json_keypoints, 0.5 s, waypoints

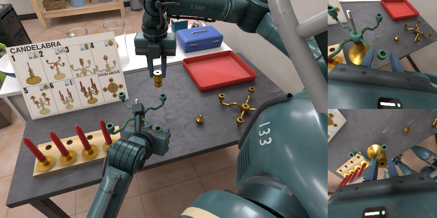R 482 -55 272, 0 0 -100, -76 -65 0, 26. L 385 42 162, 38 -72 -57, -88 -47 0, 44. Base. Camera 91 284 635, 52 -48 -71, -70 -72 -3
{"right": {"points": [482.3, -55.2, 391.8, 500.1, -39.9, 271.8, 464.8, -69.9, 271.7]}, "left": {"points": [339.3, 128.6, 230.5, 356.6, 26.5, 161.8, 413.5, 56.7, 161.5]}, "base": [0.0, 0.0, 0.000]}

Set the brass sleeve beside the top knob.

{"right": {"points": [469.3, -200.0, 356.0, 476.7, -193.6, 236.0, 461.4, -206.6, 236.0]}, "left": {"points": [322.9, 177.6, 238.0, 343.1, 76.1, 169.2, 399.1, 107.8, 169.1]}}
